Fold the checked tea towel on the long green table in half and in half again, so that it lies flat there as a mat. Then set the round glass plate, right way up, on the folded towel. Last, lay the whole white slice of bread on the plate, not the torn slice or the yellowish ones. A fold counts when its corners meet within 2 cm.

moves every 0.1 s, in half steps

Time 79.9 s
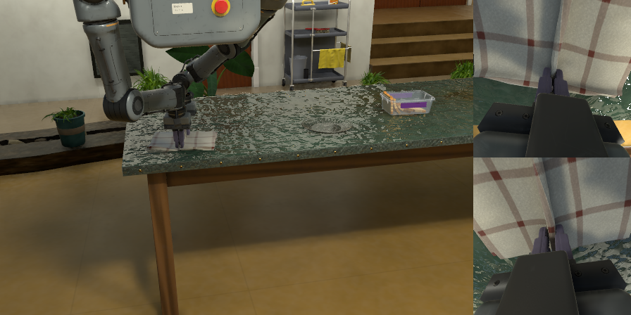C522 R446664711499600497400500505009e498563661 L445664677500599512600501495008e419594586

hold
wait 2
R500500500500500500505
R500500503
R500500500
R499500499500500500495
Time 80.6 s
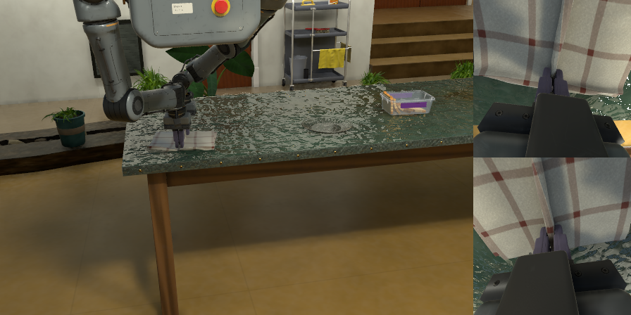C522 R446664712499600497400500505011e498563661 L445664677500599512600501495008e419594586

R500500500500500500494
R500500503500500500494
R501500501
hold
hold
hold
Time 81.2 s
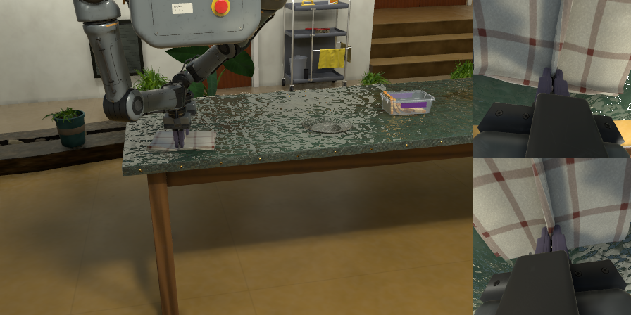C522 R446664712500600497400500505007e498563661 L445664677500599512600501495008e419594586

hold
R499500499
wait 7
R499478501500504500500 L497478506500502500500
R500454506500506500500 L494454511501506499500
R503444514500510500500 L489444520501510499500
